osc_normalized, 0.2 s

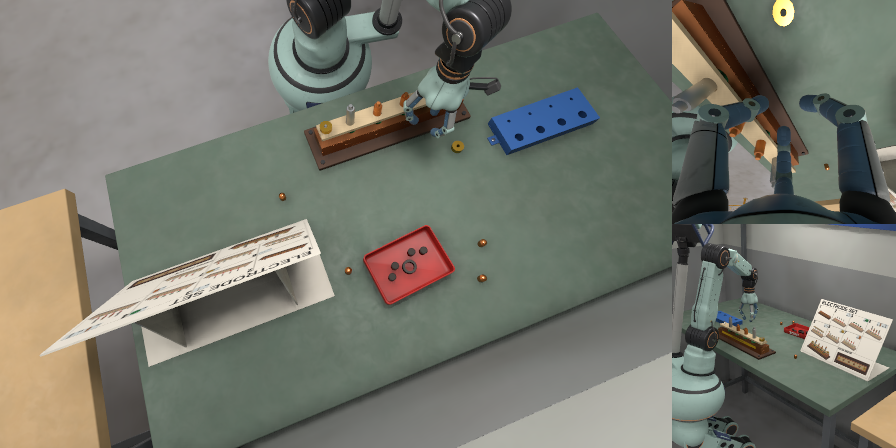R 316 181 121, -3 -3 -100, 71 -71 0, 41, tips 0 -28 146, 25 14 147, -25 14 146. Base. Camera 716 -91 760, -30 4 -95, 19 98 -2

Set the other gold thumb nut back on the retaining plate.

[0.060, 0.250, -0.070, 0.019, -0.009, 0.646, 0.42, 0.000, 0.000, 0.000, 0.000, 0.000, 0.000, 0.000, 0.000, 0.000, 0.000, 0.000, 0.000]
